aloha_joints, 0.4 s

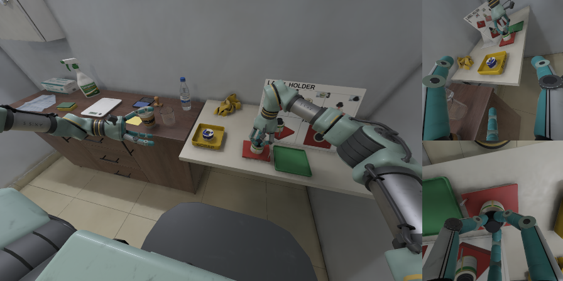R joints 83 16 -81 69 -137 115 143, 595 -84 73, 0 0 -100, 62 78 0, 21, tips 0 -18 144, 18 1 144, -11 16 144. L joints -34 112 -9 99 17 59 119, 463 371 161, 50 -81 -30, -85 -53 1, 142, tips 0 82 147, 71 -41 147, -71 -41 147. Torso joints 330. Base. Camera 103 22 546, 67 17 -72, 25 -97 0
[-0.593, 1.955, -0.162, 1.729, 0.304, 1.032, 2.075, 1.00, 0.000, 0.082, 0.147, 0.071, -0.041, 0.147, -0.071, -0.041, 0.147, 1.450, 0.274, -1.414, 1.202, -2.396, 2.009, 2.488, 0.15, 0.000, -0.018, 0.144, 0.018, 0.001, 0.144, -0.011, 0.016, 0.144, 0.330, 0.000, 0.000, 0.000]

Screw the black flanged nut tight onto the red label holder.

[-0.592, 1.955, -0.163, 1.729, 0.304, 1.032, 2.075, 1.00, 0.000, 0.082, 0.147, 0.071, -0.041, 0.147, -0.071, -0.041, 0.147, 1.451, 0.275, -1.416, 1.202, -2.394, 2.006, 2.473, 0.13, 0.002, 0.006, 0.129, -0.021, 0.008, 0.122, 0.006, -0.024, 0.118, 0.330, 0.000, 0.000, 0.000]
